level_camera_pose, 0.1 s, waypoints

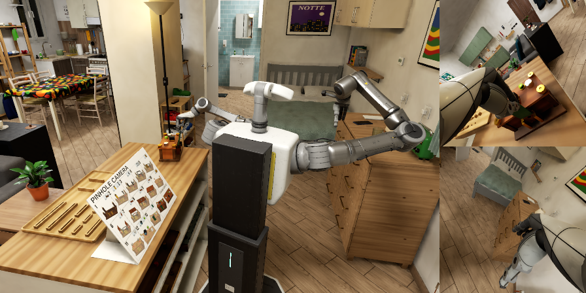R 611 482 1350, 0 100 0, 49 0 87, 104, tips 9 -10 133, 25 112 135, 7 113 135, -11 113 131. L -249 649 1622, -24 96 -13, 97 25 1, 0, tips 17 -41 134, 18 -53 135, 7 -49 68, -12 -47 60. Base. Camera 808, 0 42 91, 100 0 0
R653620587500600500549500587104t500500500i500500500m500500500r500500500 L438662656476596487597525501000t500500500i500500500m500500500r500500500 B500500500

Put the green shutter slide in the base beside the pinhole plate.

L438663655476596486597525501000t501470486i507532482
